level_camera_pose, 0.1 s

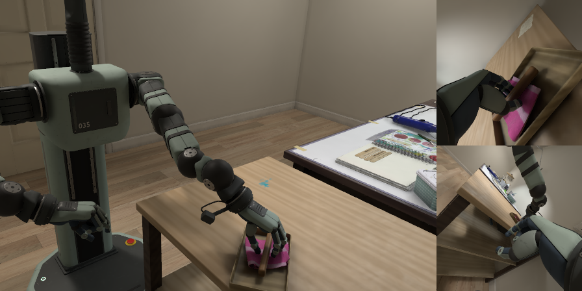R -248 512 662, 41 91 12, 88 -42 23, 16, tips 13 20 104, 13 59 105, 5 37 62, -8 33 55. L 132 518 631, 17 98 -2, -92 17 36, 23, tips 14 -22 104, 16 -57 106, 2 -58 105, -10 -56 102. Camera 544, 2 39 92, 100 -5 0
R438628415541591512588458523016t500500500i500500500m500500500r500500500 L533630408517598498408517536023t500500500i500500500m500500500r500500500

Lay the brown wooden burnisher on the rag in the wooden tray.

Rr500501500 L533627408517598498408517536034t499506500i501495500m501496500r500494500
